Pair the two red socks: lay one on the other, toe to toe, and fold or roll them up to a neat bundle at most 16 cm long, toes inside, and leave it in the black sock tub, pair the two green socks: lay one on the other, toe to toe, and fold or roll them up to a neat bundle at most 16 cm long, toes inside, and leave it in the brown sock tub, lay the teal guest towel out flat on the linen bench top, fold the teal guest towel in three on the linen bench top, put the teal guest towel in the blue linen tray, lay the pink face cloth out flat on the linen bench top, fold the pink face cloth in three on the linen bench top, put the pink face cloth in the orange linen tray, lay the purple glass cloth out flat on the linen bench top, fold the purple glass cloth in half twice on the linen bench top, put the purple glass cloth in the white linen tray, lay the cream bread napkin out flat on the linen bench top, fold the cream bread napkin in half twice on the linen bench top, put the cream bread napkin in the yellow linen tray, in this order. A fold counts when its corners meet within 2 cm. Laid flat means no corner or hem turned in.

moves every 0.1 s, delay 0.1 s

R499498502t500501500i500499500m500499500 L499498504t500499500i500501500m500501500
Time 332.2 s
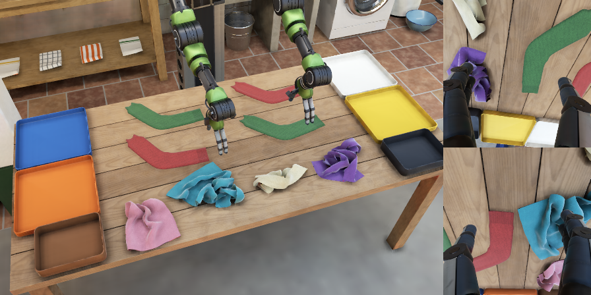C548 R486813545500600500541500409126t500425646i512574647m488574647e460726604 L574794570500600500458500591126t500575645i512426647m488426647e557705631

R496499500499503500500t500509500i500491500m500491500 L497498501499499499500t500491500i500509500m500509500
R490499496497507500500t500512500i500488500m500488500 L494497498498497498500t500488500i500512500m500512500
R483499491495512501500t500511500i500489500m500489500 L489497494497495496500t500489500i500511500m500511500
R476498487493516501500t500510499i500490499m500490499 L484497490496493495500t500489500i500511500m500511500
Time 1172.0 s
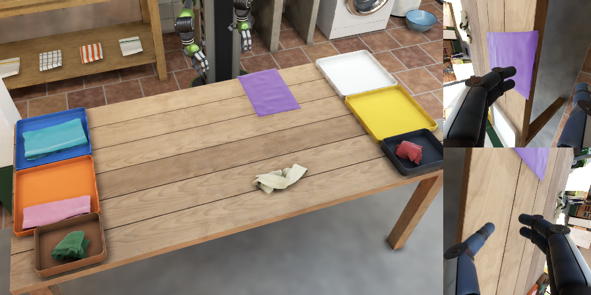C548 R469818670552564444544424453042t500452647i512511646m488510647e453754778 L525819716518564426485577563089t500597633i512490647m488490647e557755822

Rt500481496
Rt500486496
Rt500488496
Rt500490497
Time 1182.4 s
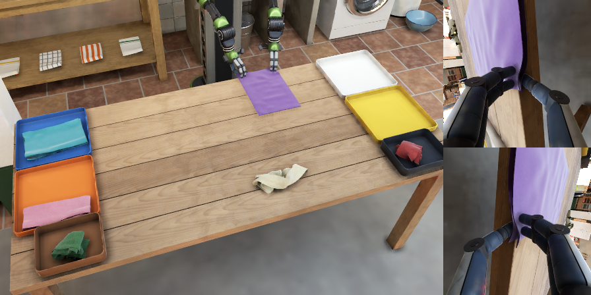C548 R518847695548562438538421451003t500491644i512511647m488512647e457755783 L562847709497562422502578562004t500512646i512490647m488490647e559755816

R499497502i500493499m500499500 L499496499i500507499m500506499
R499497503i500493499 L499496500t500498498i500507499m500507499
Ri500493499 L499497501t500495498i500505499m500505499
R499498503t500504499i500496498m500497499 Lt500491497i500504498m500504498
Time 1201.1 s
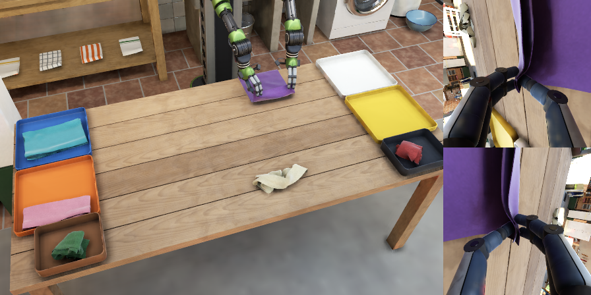C548 R536834641548562438538422451000t500490645i512505647m488508646e483735731 L579834655496562422502578562000t500509646i512494647m488495647e570722748

R499505502
hold
hold
hold
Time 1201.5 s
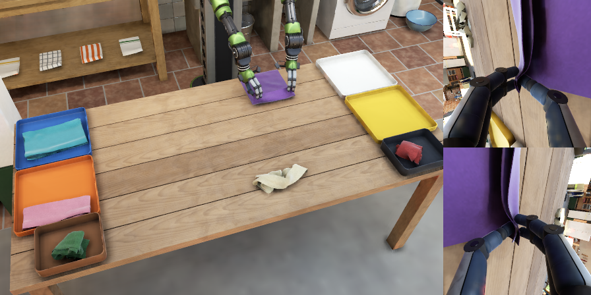C548 R536837641548562438538422451000t500490645i512505647m488508646e483740731 L579837655497562422502578562000t500509646i512494647m488495647e570726748

hold
hold
hold
L499498502
L499498501
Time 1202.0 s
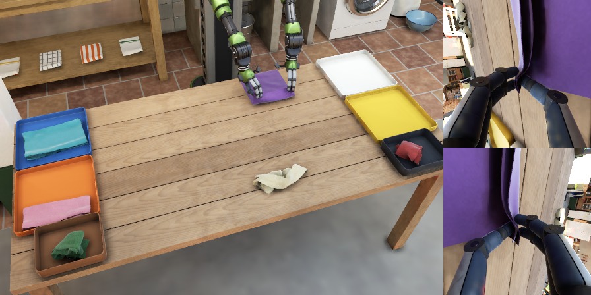C548 R536837641548562438538422451000t500490645i512505647m488508646e483740731 L579837655497562422502578562000t500509646i512494647m488495647e570726748

hold
L499497501501500500500e497525519
L499495502
L499494505501500499500
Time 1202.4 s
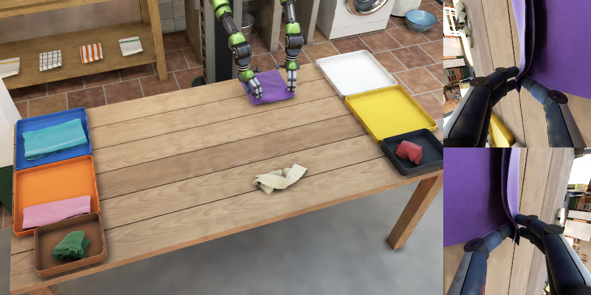C548 R536837641548562438538422451000t500490645i512505647m488508646e483740731 L579837654496563422502578563000t500509646i512494647m488495647e570730750

L499493506501500499500
L499493506
hold
hold
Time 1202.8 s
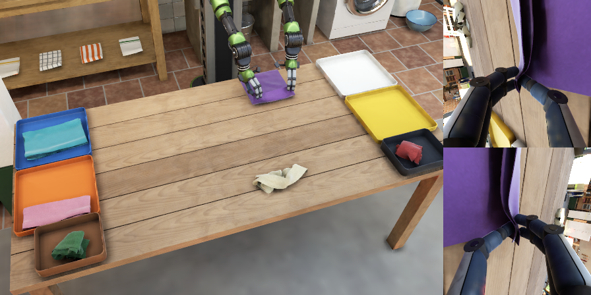C548 R536837641548562438538422451000t500490645i512505647m488508646e483740732 L578835655497564423503577564000t500509646i512494647m488495647e568740759

L500497501
hold
hold
hold
hold
